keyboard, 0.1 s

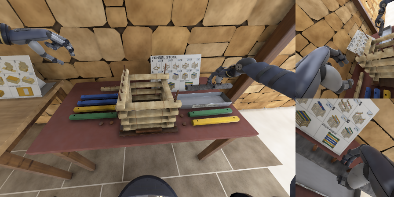R 437 415 540, 0 100 0, -7 0 100, 28, tips 16 25 124, 24 68 125, 7 68 125, -10 43 56, -22 42 51. L -340 167 409, 37 89 27, -71 46 -53, 41, tips 15 -19 124, 23 -75 126, 6 -75 125, -10 -40 66, -22 -39 59. Base. Head -1 45. Camera 569, 0 71 71, 100 0 0

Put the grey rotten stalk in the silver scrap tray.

R> a1 f19 x15
